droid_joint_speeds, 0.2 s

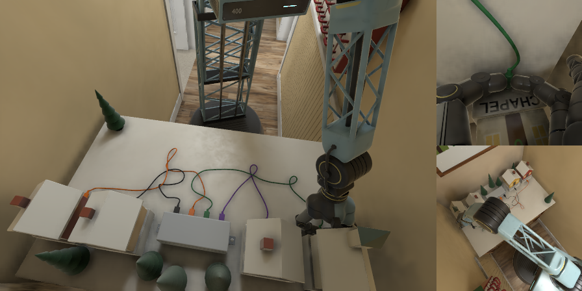R joints 5 64 8 87 -18 8 -52, 891 26 21, 37 6 -93, 36 91 20, 4, tips 0 -15 158, 30 95 176, 0 12 160, -30 94 176. Torso joints 658. Base. Camera 923 -321 676, -52 15 -84, 24 97 2

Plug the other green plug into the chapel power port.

[0.00, 0.01, 0.00, -0.01, 0.00, 0.00, 0.00, 1.00, 0.000, 0.000, 0.000, 0.000, 0.000, 0.000, 0.000, 0.000, 0.000, 0.000, 0.000, 0.000, 0.000, 0.000, 0.000, 0.00]
